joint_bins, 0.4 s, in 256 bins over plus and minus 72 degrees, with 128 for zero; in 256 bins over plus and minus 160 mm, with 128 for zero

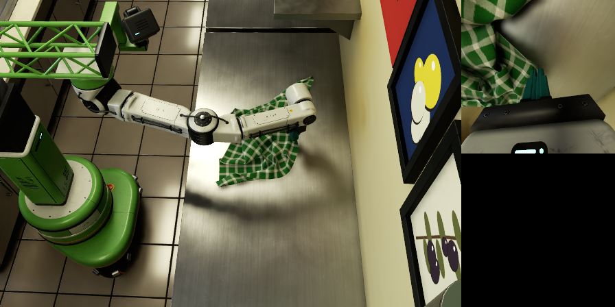R joints 24 87 -87 43 -95 90 -100, 988 16 939, 0 0 -100, 88 48 0, 2. Torso joints 385. Camera 871 -966 2339, -7 54 -84, 100 6 -5

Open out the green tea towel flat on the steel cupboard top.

130 140 132 122 131 134 139 9 128
